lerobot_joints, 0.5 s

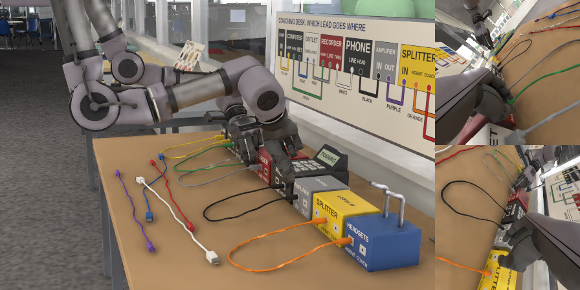R joints 6 11 100 37 -77 -86, 501 -276 928, 40 -19 -90, 19 97 -12, 29, tips 15 25 124, 22 69 125, 5 69 125, -11 40 66, -27 38 60. L joints 19 0 67 50 -77 -99, 508 114 842, 20 -21 -96, -3 97 -22, 6, tips 16 -36 124, 21 -57 126, 5 -57 125, -12 -42 56, -28 -40 51. Torso joints 603. Base. Camera 139 -1344 1291, 18 95 -26, 98 -19 0
{"right_j1.pos": 5.7, "right_j2.pos": 11.4, "right_j3.pos": 100.2, "right_j4.pos": 37.2, "right_j5.pos": -77.3, "right_j6.pos": -85.9, "right_grip.pos": 31, "right_thumb_x.pos": 15.2, "right_thumb_y.pos": 24.7, "right_thumb_z.pos": 124.2, "right_index_x.pos": 22.5, "right_index_y.pos": 69.3, "right_index_z.pos": 125.5, "right_middle_x.pos": 5.0, "right_middle_y.pos": 69.1, "right_middle_z.pos": 125.4, "right_ring_x.pos": -11.3, "right_ring_y.pos": 40.3, "right_ring_z.pos": 66.4, "right_little_x.pos": -27.1, "right_little_y.pos": 37.9, "right_little_z.pos": 59.5, "left_j1.pos": 18.8, "left_j2.pos": -0.4, "left_j3.pos": 67.0, "left_j4.pos": 50.4, "left_j5.pos": -77.0, "left_j6.pos": -99.0, "left_grip.pos": 7, "left_thumb_x.pos": 16.4, "left_thumb_y.pos": -35.6, "left_thumb_z.pos": 123.9, "left_index_x.pos": 21.3, "left_index_y.pos": -57.2, "left_index_z.pos": 126.0, "left_middle_x.pos": 5.0, "left_middle_y.pos": -57.0, "left_middle_z.pos": 125.1, "left_ring_x.pos": -11.7, "left_ring_y.pos": -42.3, "left_ring_z.pos": 55.8, "left_little_x.pos": -27.7, "left_little_y.pos": -39.9, "left_little_z.pos": 51.2, "t1.pos": 603.3, "forward.pos": 0.0, "left.pos": 0.0, "turn_left.pos": 0.0}

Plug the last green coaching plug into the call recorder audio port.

{"right_j1.pos": 5.7, "right_j2.pos": 11.4, "right_j3.pos": 100.2, "right_j4.pos": 37.2, "right_j5.pos": -77.3, "right_j6.pos": -85.9, "right_grip.pos": 31, "right_thumb_x.pos": 15.3, "right_thumb_y.pos": 24.5, "right_thumb_z.pos": 124.2, "right_index_x.pos": 22.3, "right_index_y.pos": 69.3, "right_index_z.pos": 125.5, "right_middle_x.pos": 5.0, "right_middle_y.pos": 69.2, "right_middle_z.pos": 125.3, "right_ring_x.pos": -11.2, "right_ring_y.pos": 40.3, "right_ring_z.pos": 66.3, "right_little_x.pos": -27.2, "right_little_y.pos": 37.9, "right_little_z.pos": 59.6, "left_j1.pos": 18.5, "left_j2.pos": -0.6, "left_j3.pos": 67.5, "left_j4.pos": 50.1, "left_j5.pos": -76.5, "left_j6.pos": -98.6, "left_grip.pos": 14, "left_thumb_x.pos": 17.7, "left_thumb_y.pos": -31.5, "left_thumb_z.pos": 123.5, "left_index_x.pos": 21.5, "left_index_y.pos": -62.4, "left_index_z.pos": 126.3, "left_middle_x.pos": 5.0, "left_middle_y.pos": -61.3, "left_middle_z.pos": 124.6, "left_ring_x.pos": -11.7, "left_ring_y.pos": -41.9, "left_ring_z.pos": 55.9, "left_little_x.pos": -27.5, "left_little_y.pos": -39.9, "left_little_z.pos": 51.1, "t1.pos": 603.4, "forward.pos": -0.2, "left.pos": 0.0, "turn_left.pos": 0.0}
